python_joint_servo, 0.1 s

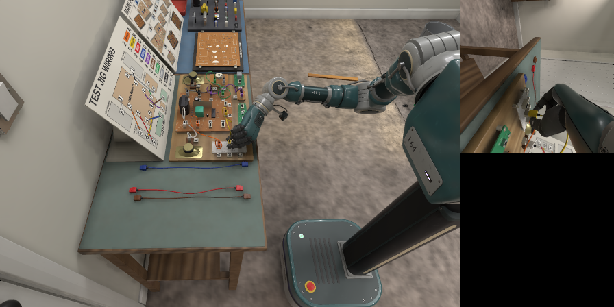R joints -14 32 12 110 -95 56 60, 474 -240 829, 80 6 -60, -2 100 9, 3, tips 14 34 124, 16 59 125, 7 45 63, -10 43 56, -22 41 51. Torso joints 698. Base. Camera 498 308 1550, -3 -57 -82, -100 3 1
arm.servo_j([-0.247, 0.555, 0.212, 1.917, -1.658, 0.972, 1.047])
arm.gripper.move(0.003)
arm.move_thumb(0.014, 0.034, 0.124)
arm.move_index(0.016, 0.059, 0.125)
arm.move_middle(0.007, 0.045, 0.063)
arm.move_ring(-0.010, 0.043, 0.056)
arm.move_little(-0.022, 0.041, 0.051)
torso.move(0.698)
base.move(0.000, 0.000, 0.000)

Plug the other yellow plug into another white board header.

arm.servo_j([-0.245, 0.553, 0.208, 1.913, -1.660, 0.971, 1.043])
arm.gripper.move(0.000)
arm.move_thumb(0.017, 0.048, 0.119)
arm.move_index(0.018, 0.046, 0.121)
arm.move_ring(-0.011, 0.042, 0.056)
arm.move_little(-0.021, 0.041, 0.052)
